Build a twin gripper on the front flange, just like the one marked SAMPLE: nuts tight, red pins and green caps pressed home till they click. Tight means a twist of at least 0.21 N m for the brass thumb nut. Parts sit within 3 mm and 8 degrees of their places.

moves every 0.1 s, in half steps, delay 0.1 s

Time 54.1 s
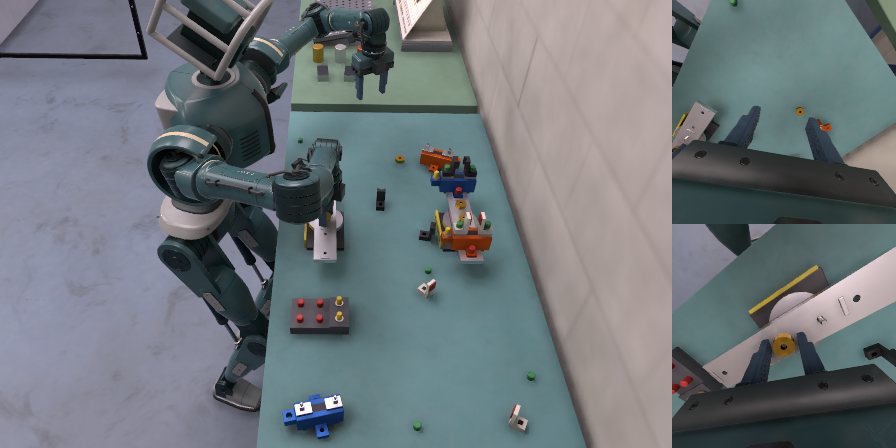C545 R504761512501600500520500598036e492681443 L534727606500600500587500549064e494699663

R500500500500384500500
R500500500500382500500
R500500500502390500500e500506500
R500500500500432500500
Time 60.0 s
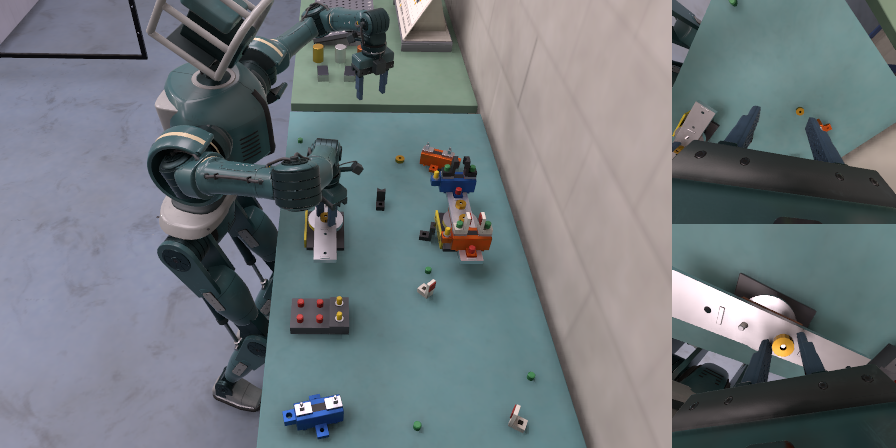C545 R504761512501600500572499430036e492675445 L534727605500600500587500549064e494699663

R500502500500382500500e500510492
R500500500502382500500
R500500500500382500500
R500500500500384500500e502508498
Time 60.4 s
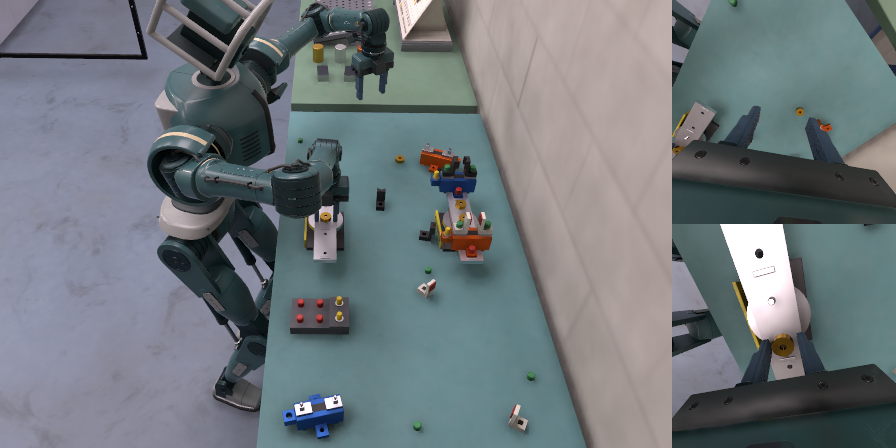C545 R504761512501600500599499512036e492677444 L534727606500600500587500549064e494699663

R500500500500382500500
R500500500500382500500
R500500500500382500500
R500500500500384500500e500506498
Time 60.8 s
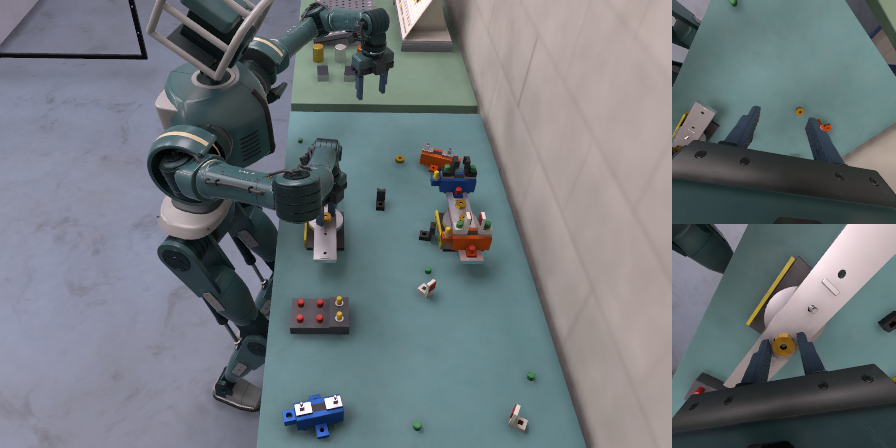C545 R504761512501600500552500586036e492680443 L534727606500600500587500549064e494699663

R500500500500384500500
R500500500500382500500
R500500500500384500500e500504496
R500500500500382500500
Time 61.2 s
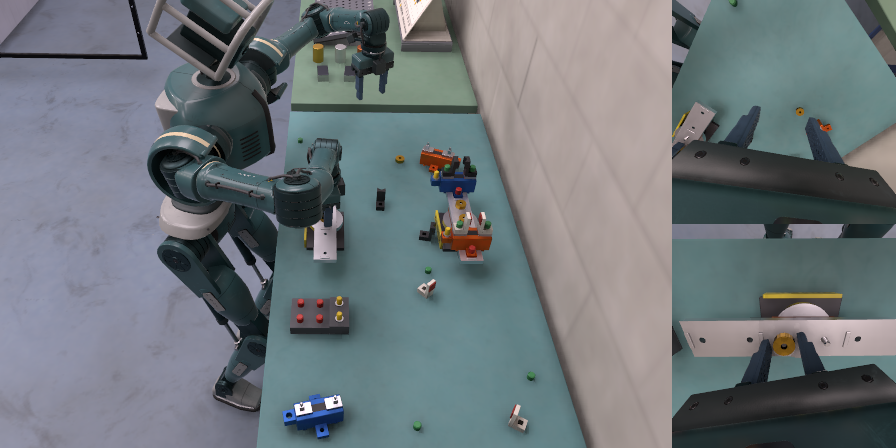C545 R504761512501600500456500590036e492682442 L534727606500600500587500549064e494699663

R500500500500390500500
R500500500500432500500
R500500500
hold
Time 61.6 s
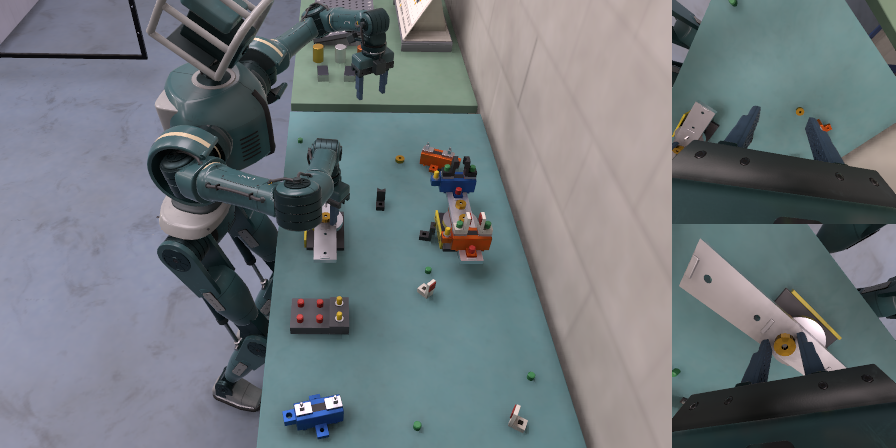C545 R504761512501600500416501555036e492684442 L534727606500600500587500549064e494699663

hold
hold
R498500502
hold
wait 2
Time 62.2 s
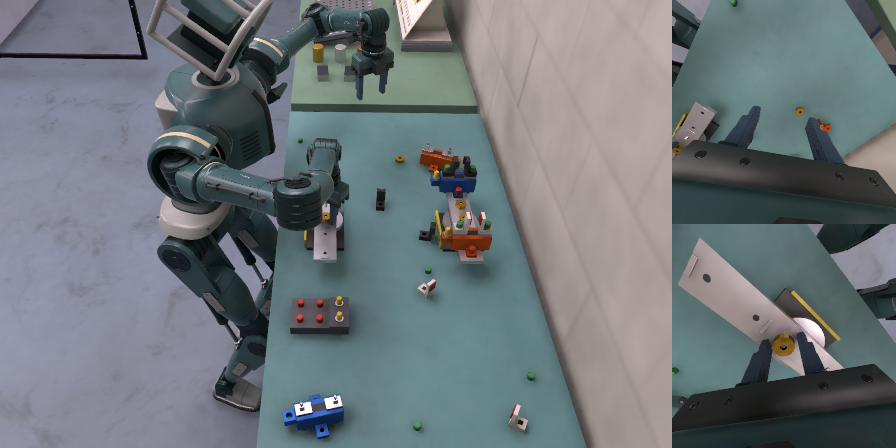C545 R504761513501600500417501555036e492684442 L534727606500600500587500549064e494699663

R500500500500500500464
hold
hold
hold
hold
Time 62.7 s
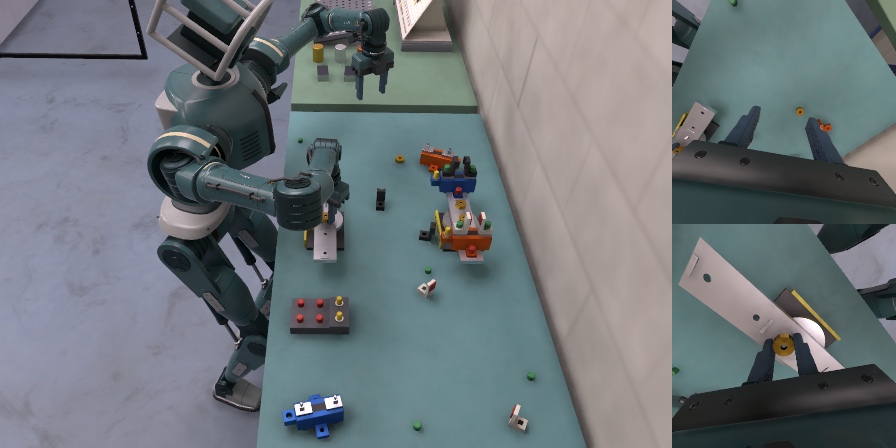C545 R504761512501600500416501555026e492684442 L534727606500600500587500549064e494699663

hold
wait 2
R498500500500550502500e500492502
R498500500500600502500
R498500500500616500500
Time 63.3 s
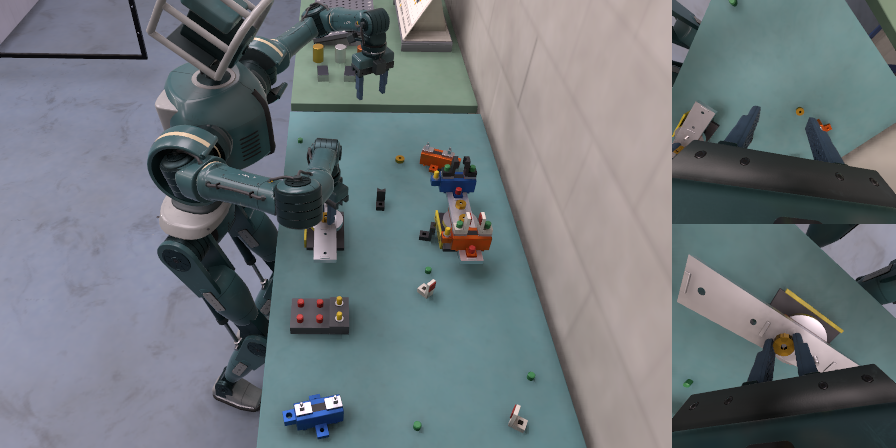C545 R504761512500600500433500575026e492683442 L534727606500600500587500549064e494699663

R500500500500618500500e498490502
R498500500500616500500
R500500500500618500500
R500500500500618500500e500492506
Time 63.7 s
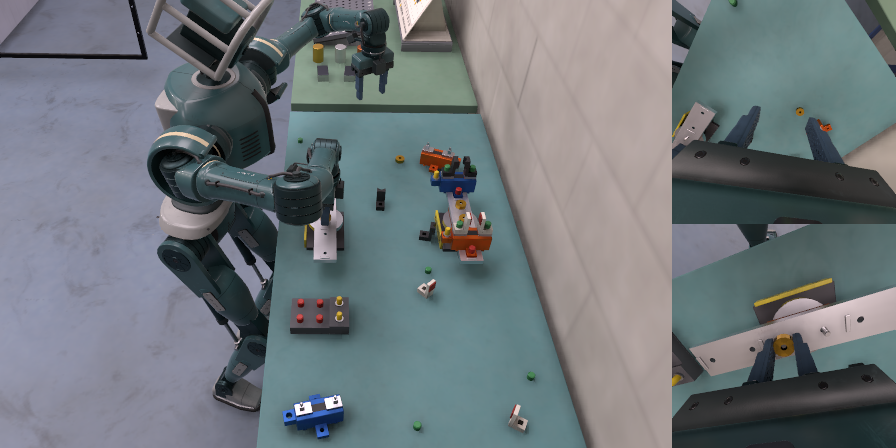C545 R504761512501600500528500596025e492681443 L534727606500600500587500549064e494699663

R500500500500618500500
R500500500500618500500e500490508
R500500500500618500500
R500500500500618500500e498484504
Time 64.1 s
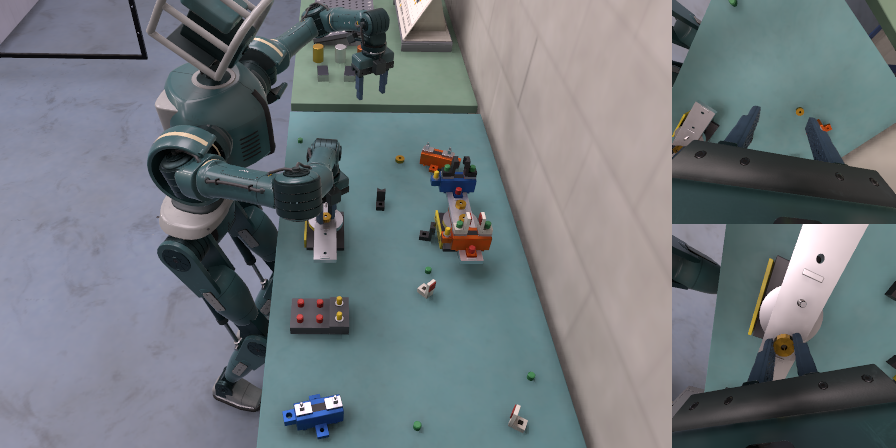C545 R504762512500600500588500548025e492679444 L534727606500600500587500549064e494699663

R500500500500616500500
R500500500500616500500
R500500500500620500500
R500498500500618502500e498484508
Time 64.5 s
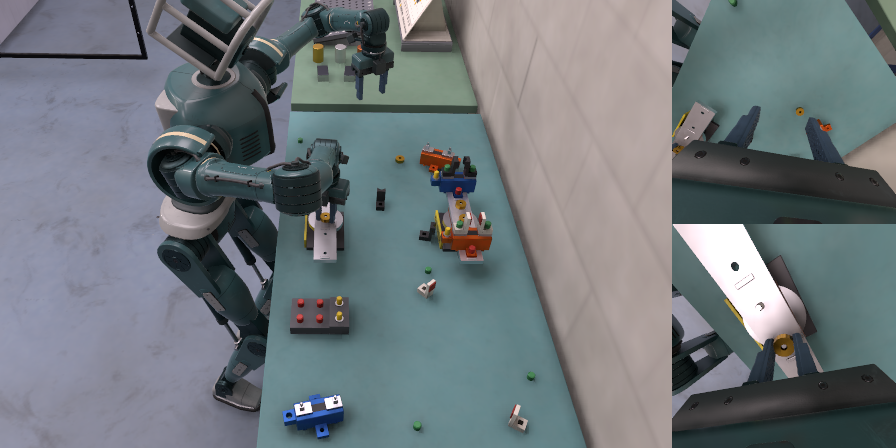C545 R504762512501600500587499451025e492676445 L534727606500600500587500549064e494699663

R500498500500616502500
R500498500500618500500
R500498500500618500500
R500498500500616502500e498482510
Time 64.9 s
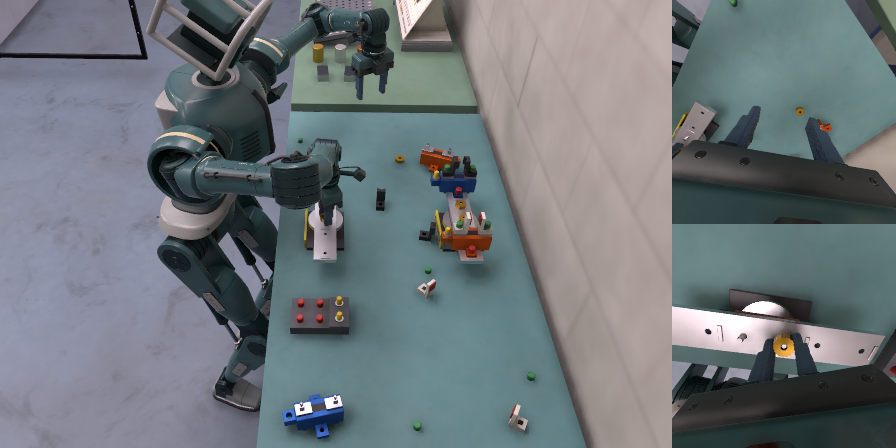C545 R504762512501600500527500404025e492674446 L534727606500600500587500549064e494699663

R500498500500616502500
R500498500498620500500
R500498500498618500500
R500498502498618500500e498478514
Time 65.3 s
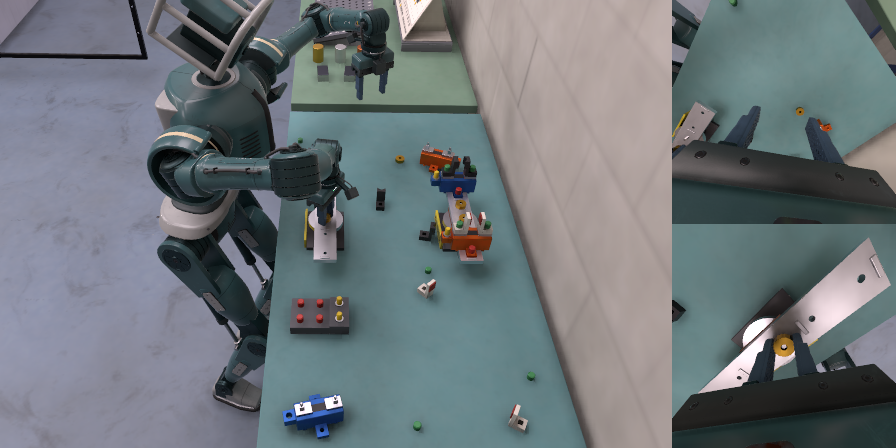C545 R504762512501600500433501426025e491670448 L534727606500600500587500549064e494699663

R500498502500608500500
R500498502500566500500
R500498502500522500500
hold
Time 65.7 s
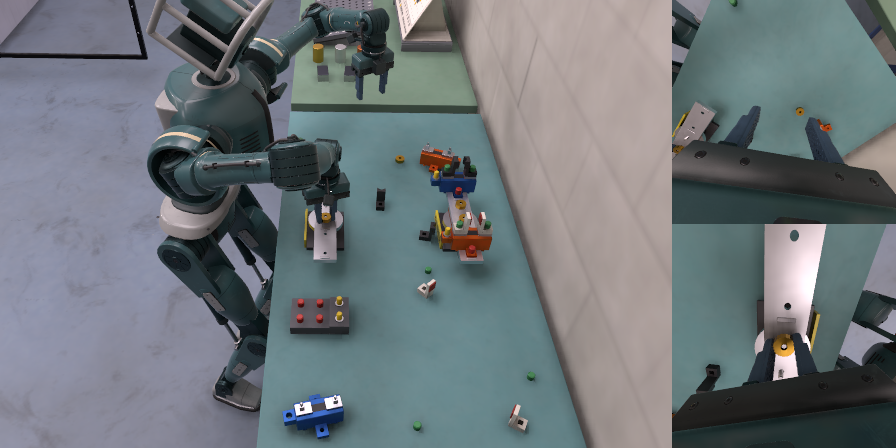C545 R504762512501600500405501469025e491667450 L534727606500600500587500549064e494699663

hold
R500498502500500500515
R500498502500500500511
hold
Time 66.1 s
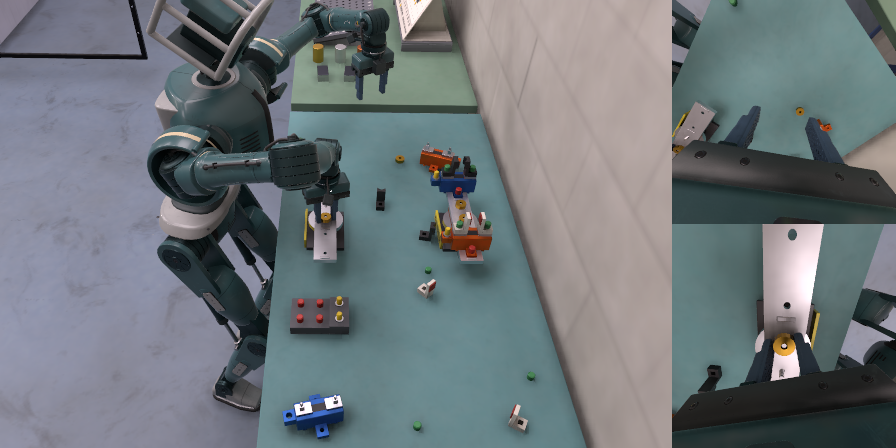C545 R504761513501600500405500469034e491667450 L534727606500600500587500549064e494699663

hold
hold
hold
R500500500500452500500
R500500500500404500500e502514490
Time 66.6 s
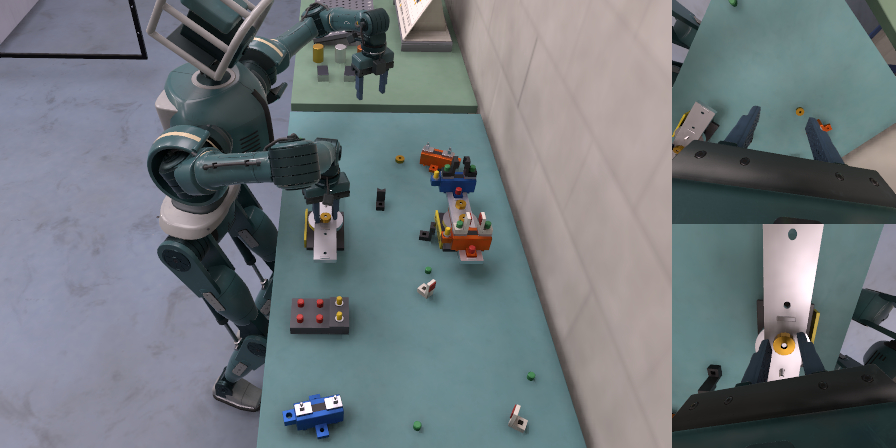C545 R504761513501600500406501465036e491667450 L534727606500600500587500549064e494699663

R500500498500390500500
R500500498500388500500
R500500500500386500500e502516490
R500500500502388500500
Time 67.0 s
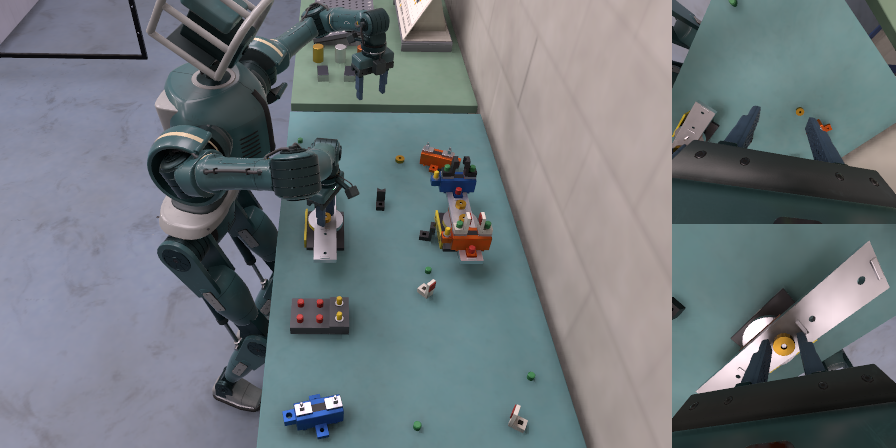C545 R504761512501600500465500406036e491671448 L534727606500600500587500549064e494699663

R500500500500390500500
R500500500500388500500e502510496
R500502500500388500500
R500500500500388500500
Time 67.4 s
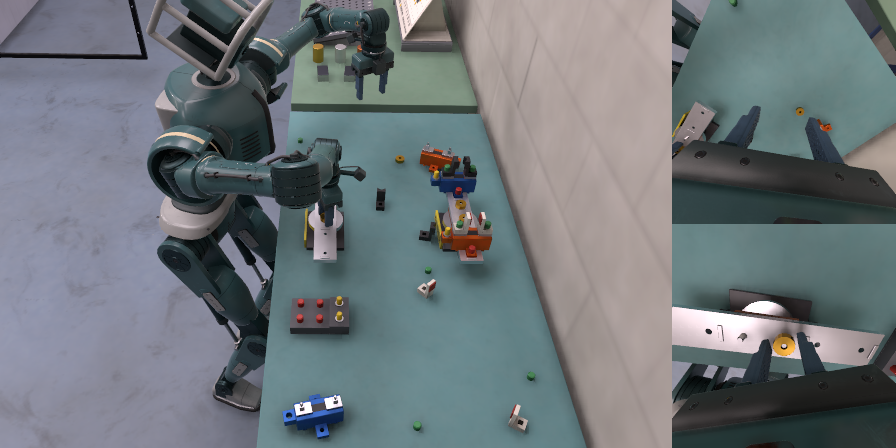C545 R504761512500600500547500412036e492674446 L534727606500600500587500549064e494699663

R500500500502388500500
R500500500502390500500e500510494
R500500500500388500500
R500500500500388500500
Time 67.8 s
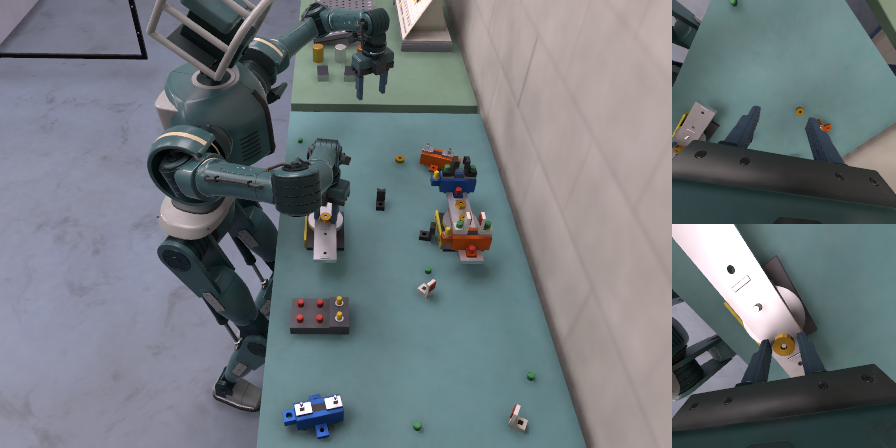C545 R504761512500600500597500478036e492677444 L534727605500600500587500549064e494699663

R500500500500388500500e500508494
R500500500500388500500
R500500502500390500500
R500500500502388500500e500508496
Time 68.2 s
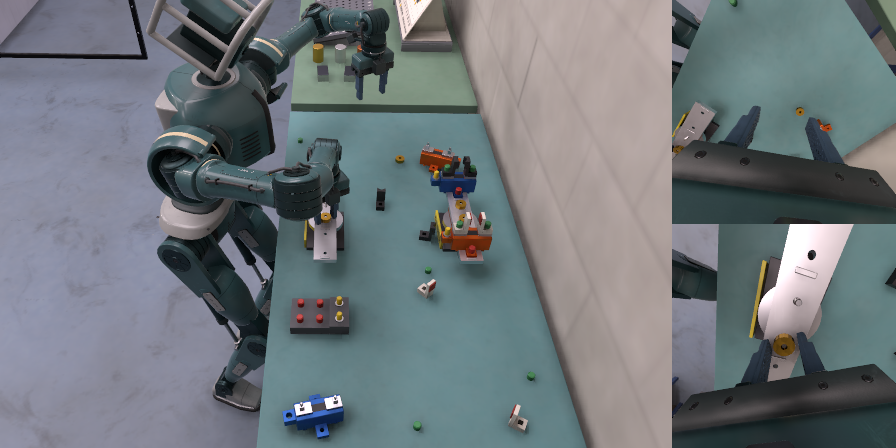C545 R504761512500600500580500560036e492679444 L534727606500600500587500549064e494699663

R500500498502390500500
R500500500500390500500
R500500500500388500500
R500500500500394500500e500504500
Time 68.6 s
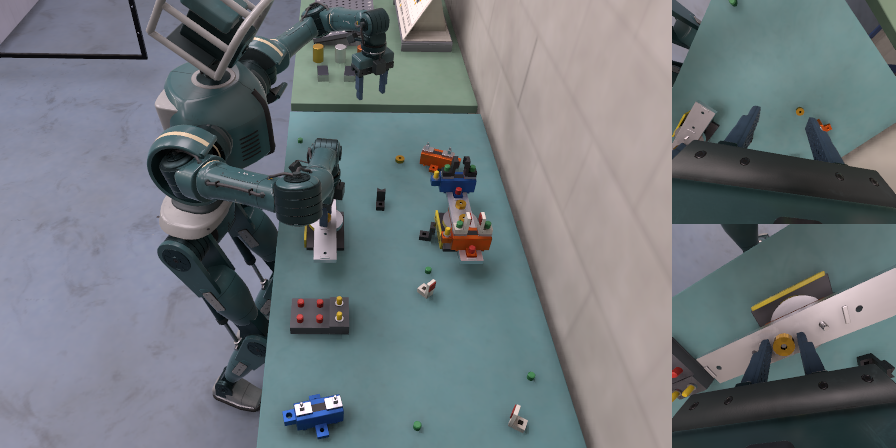C545 R504761512500600500508500600036e492681443 L534727606500600500587500549064e494699663

R500502500500436500500
R500500500500478500500
hold
hold
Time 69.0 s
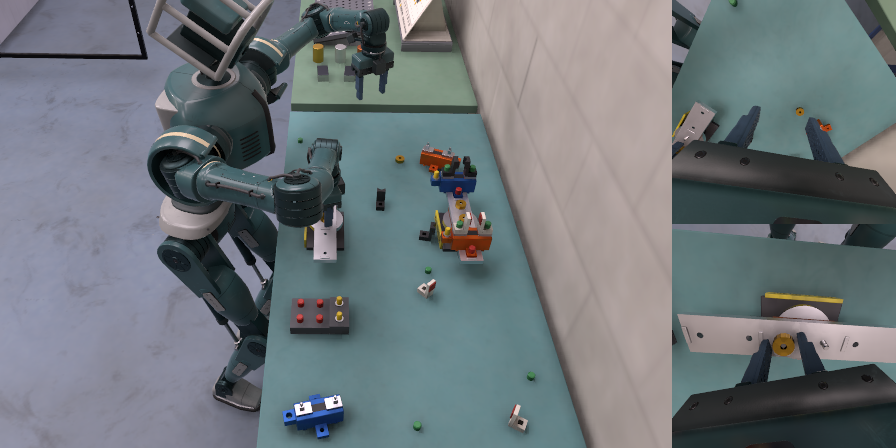C545 R504761512500600500469500595036e492682442 L534727606500600500587500549064e494699663

R498500500500502500464
hold
R500500500500500500500
hold
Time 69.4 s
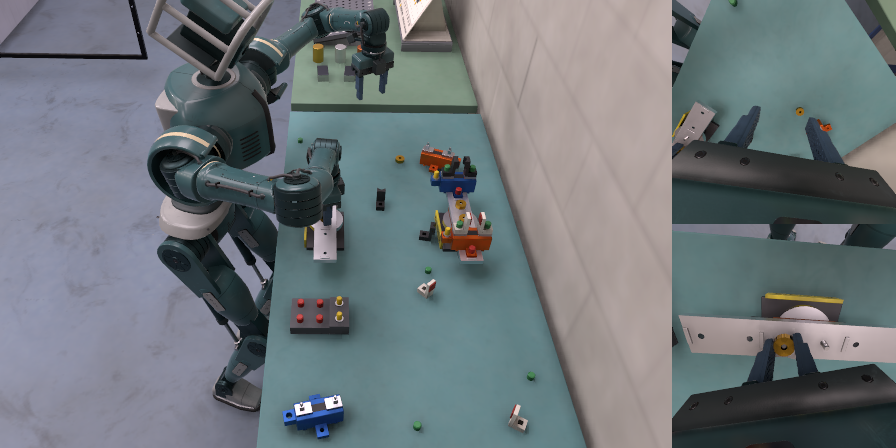C545 R503761512500600500469500595026e492682442 L534727606500600500587500549064e494699663

hold
hold
R500500502500548500500
R500500502500596500500
R500500500500610500500e500492506
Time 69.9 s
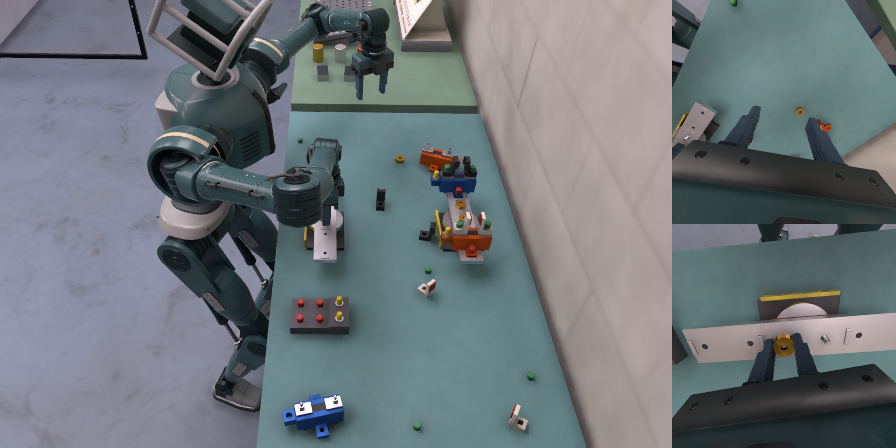C545 R503761512500600500494500600025e492682442 L534727605500600500587500549064e494699663

R500500500500612500500
R500500500500614500500e498488502
R500500500500614500500
R500500500498612500500
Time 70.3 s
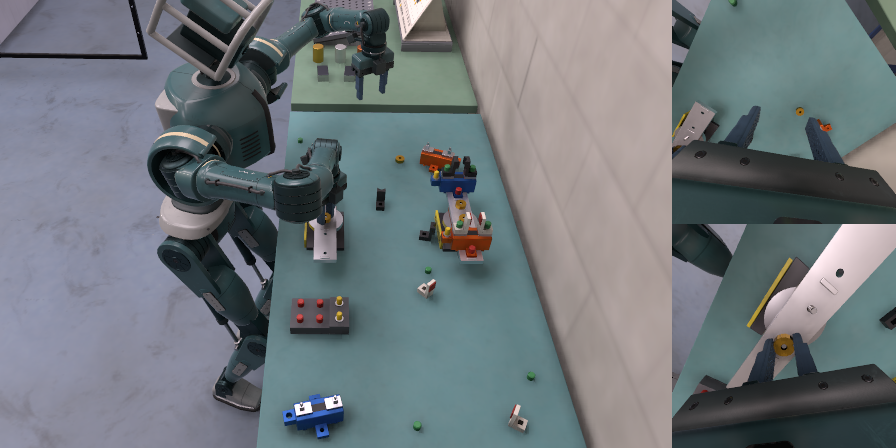C545 R503761512500600500572500569025e492680443 L534727606500600500587500549064e494699663

R500500500498612500500e502488510
R500500500500614500500
R500500500500614500500
R500500500500614502500e498486506
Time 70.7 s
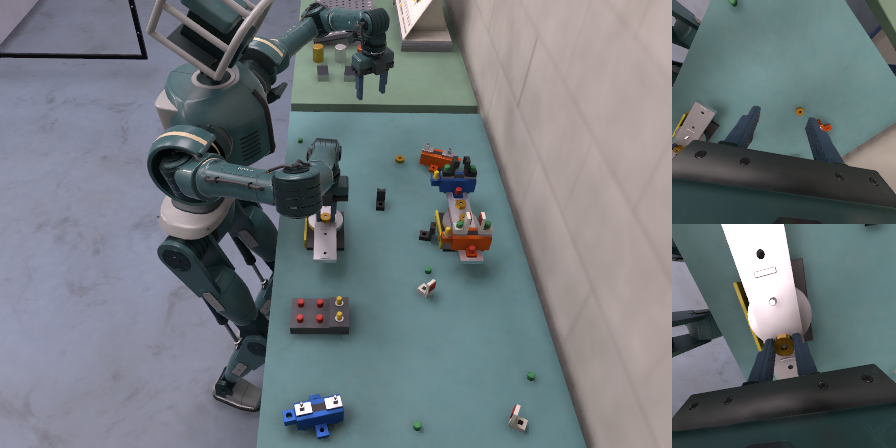C545 R504762513501600500600499490025e492678444 L534727606500600500587500549064e494699663

R500500500500612502500
R500500500500612500500
R500500500498612500500
R498500500500614502500e498482510
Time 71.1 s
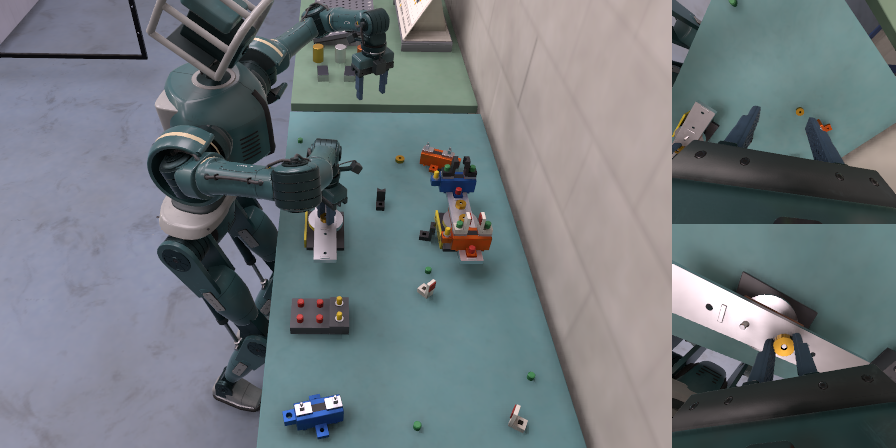C545 R504762512501600500558500418025e492675445 L534727606500600500587500549064e494699663

R498498500500604502500
R498498500500566500500
R498498500500524500500
hold
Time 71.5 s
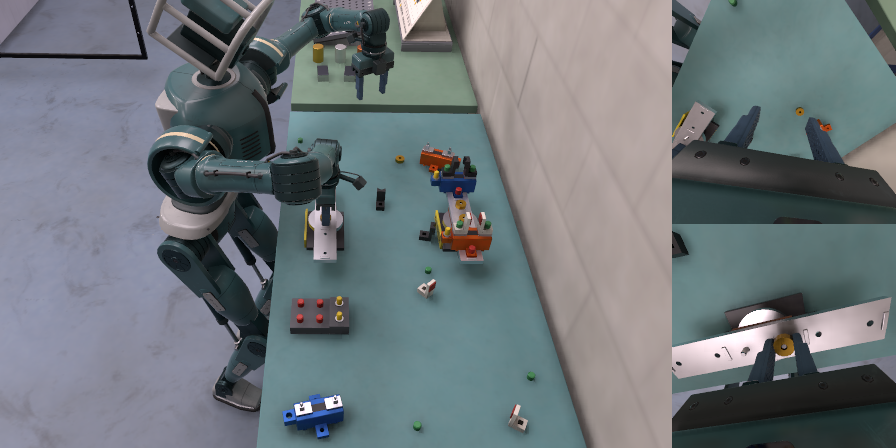C545 R504762512501600500499500400025e491672447 L534727606500600500587500549064e494699663

hold
R498498500500528502500
R498498500500552502500
R498498500500536500500
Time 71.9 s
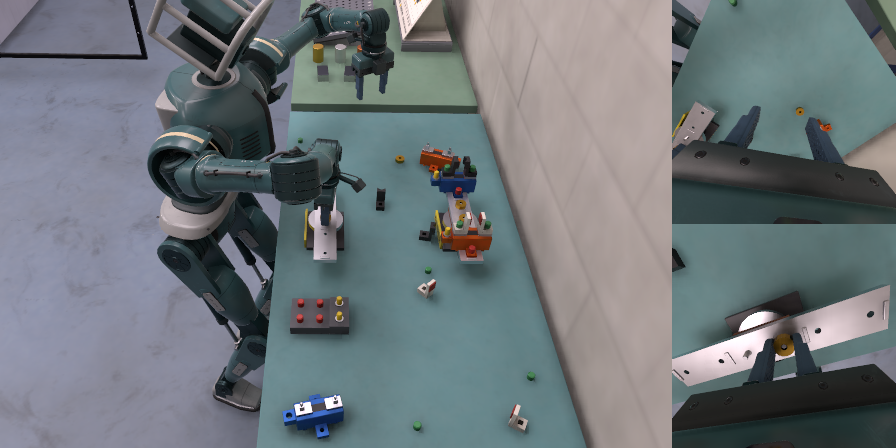C545 R504762512500600500485500401025e491672447 L534727606500600500587500549064e494699663

R498498502500512500500
hold
R498498502500502500500
hold
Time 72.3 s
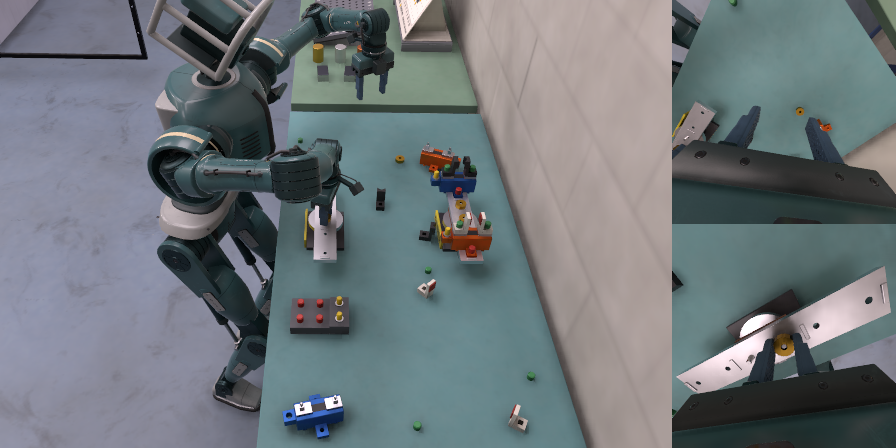C545 R504762512501600500474500403025e491671447 L534727605500600500587500549064e494699663

hold
R498498502500520500500
R498498502500534502500
R500498502500524500500
R500498502500512500500
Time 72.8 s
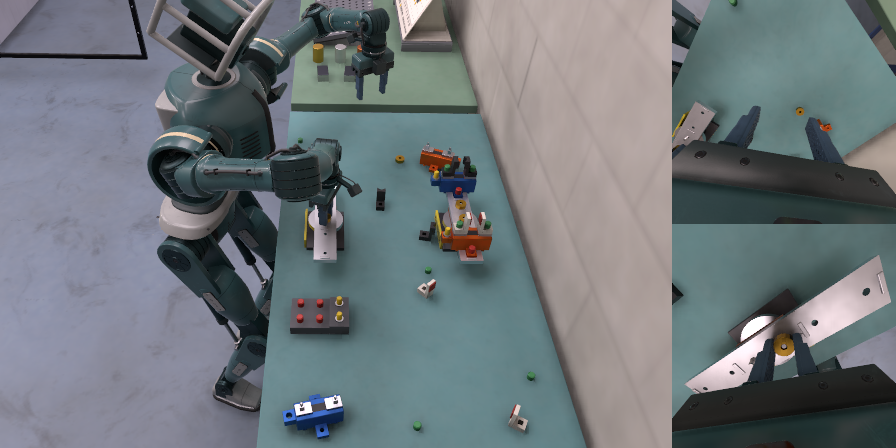C545 R504762512500600500463500407026e491671448 L534727606500600500587500549064e494699663

hold
hold
R500500500502520500500
R500500500500536500500
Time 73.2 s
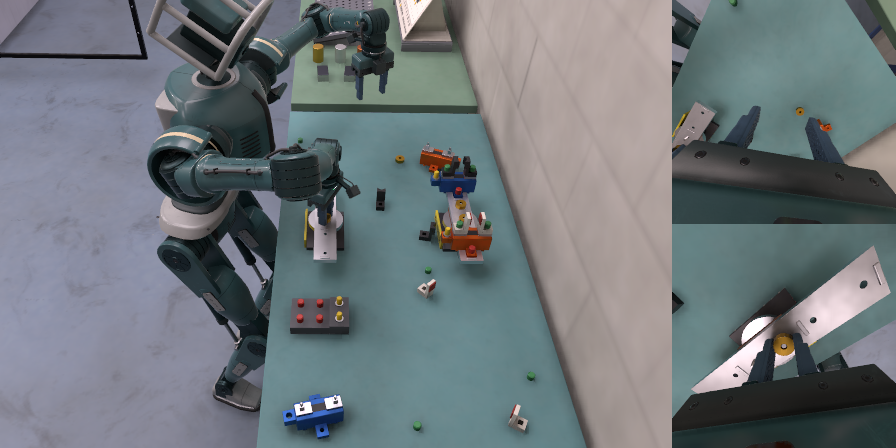C545 R504762512500600500458500409026e491671448 L534727606500600500587500549064e494699663

R500500500500526500500
R500500500500510500500
hold
hold
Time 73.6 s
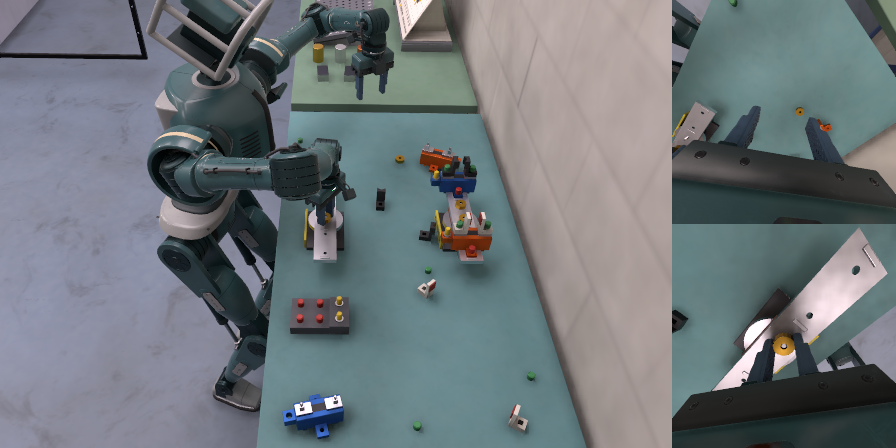C545 R503762512500600500444500417027e491670448 L534727606500600500587500549064e494699663

R500498500500502500515
R500498500500500500509
R500500500500500500500
hold
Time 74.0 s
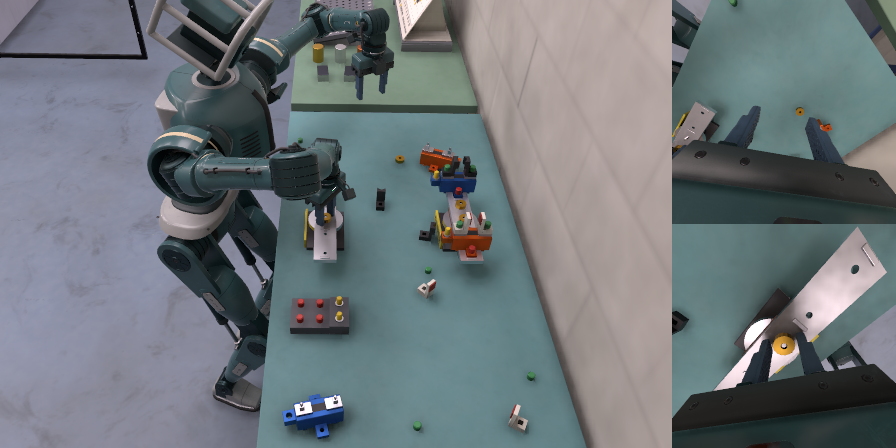C545 R503761512500600500443500418036e491670448 L534727606500600500587500549064e494699663

hold
hold
R500482500 L508512498500492500484
R500462498 L518526494500482500500
R498442482500506500500e466466476 L532548488500468500500
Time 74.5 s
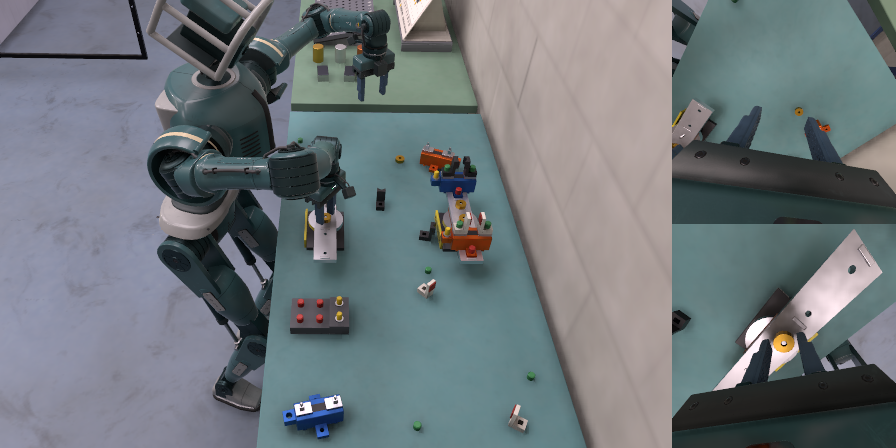C545 R503759512500600500443500418036e491670448 L535729605500600500585500553057e494699663

R494428460500514500500 L546568482500452500500
R491436426500522500500 L556582481500442500500
R485452398500526502500 L562590477500438500500
R483462384500528502500 L564594477500434500500
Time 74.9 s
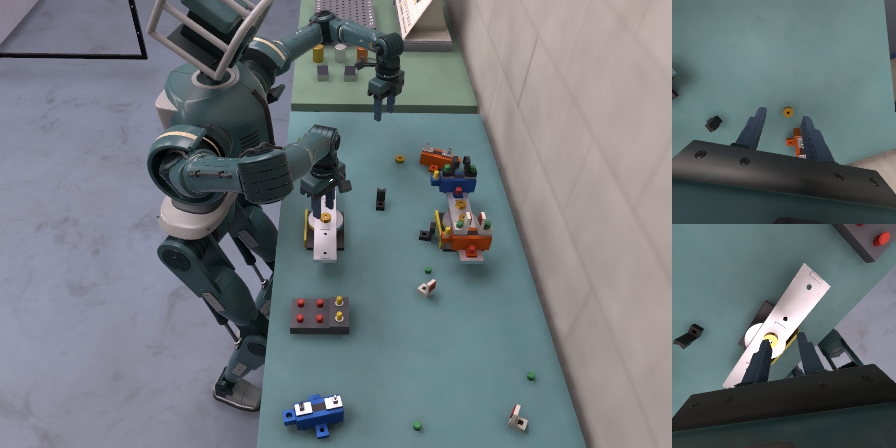C545 R502745500501600500433501426036e479663437 L546745602500600501560500580048e499703660

R483466382500530500500 L560594479500436500500
R483466380498530500500e385528429 L550590482500442500500
R481468380498528502500e389534443 L538582486500454500500
R481468382498528502500e396558447 L522562492500474498500
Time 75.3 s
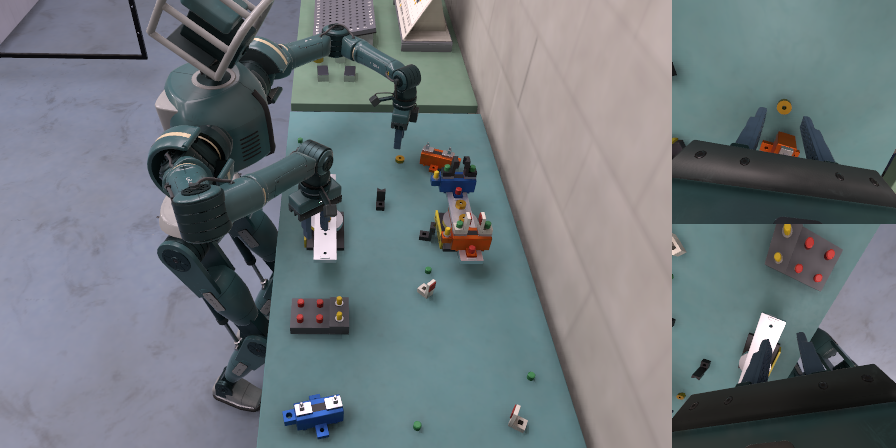C545 R498737474501600501418501442036e454668418 L558765598498600501518499598048e507710653

R483468384498530502500e412570459 L506540498500492498500
R483468386498530502500e420560473 L500520500
R485470396498526502500
R489478420498518502500
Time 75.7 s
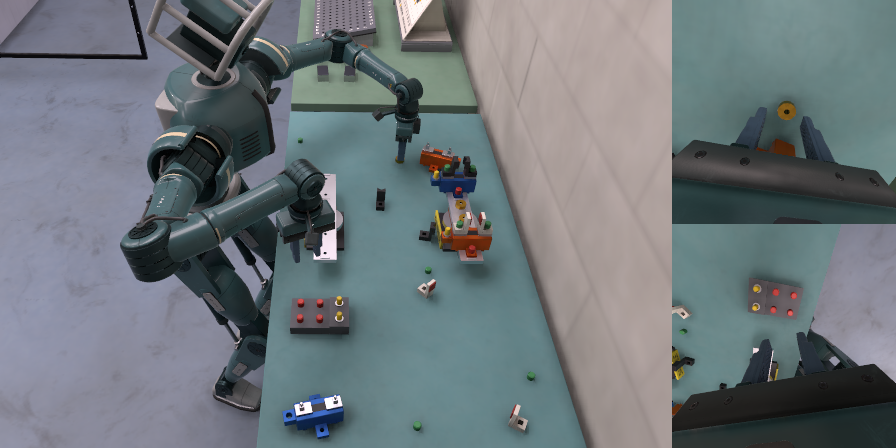C545 R494730449501600501408501461036e433681409 L559773597499600501511499599048e509713651

R494488450498512500500
R498494476
hold
R502500498498500502500
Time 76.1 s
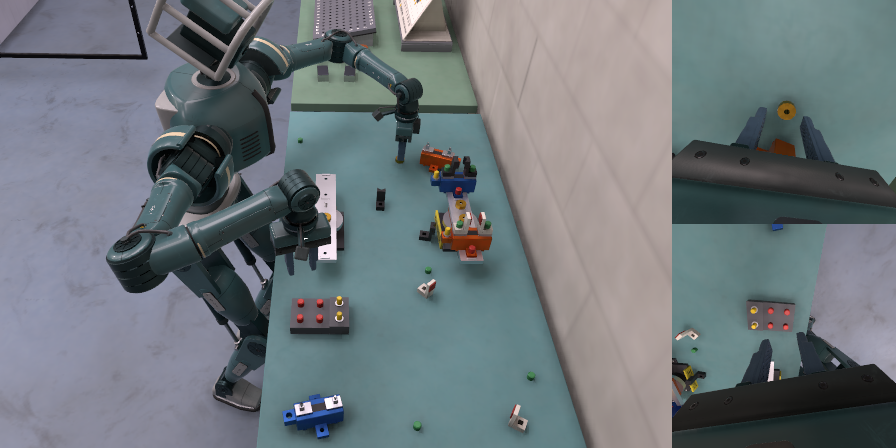C545 R493727440501600501405501468036e426687407 L559773597499600501511499599048e509713651

hold
hold
L500510502
L498522506
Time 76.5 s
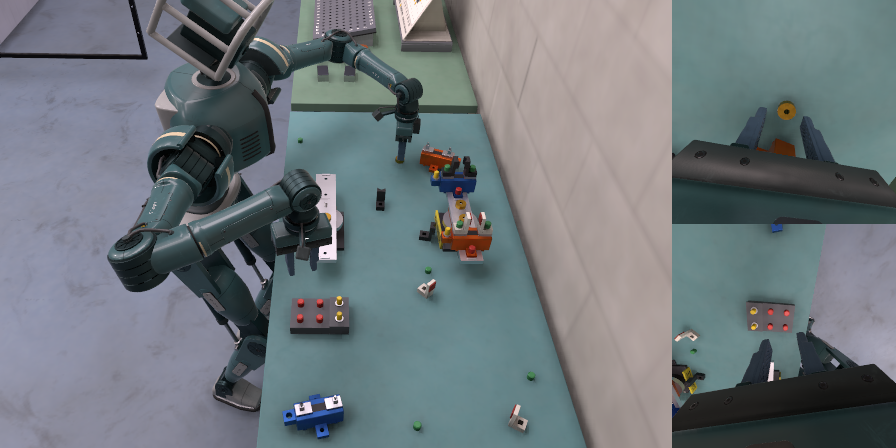C545 R493727440500600500405500468036e427686408 L559773597499600501511499599048e509713651

L500530506500498500500
L500530504
L500526500
L500520500
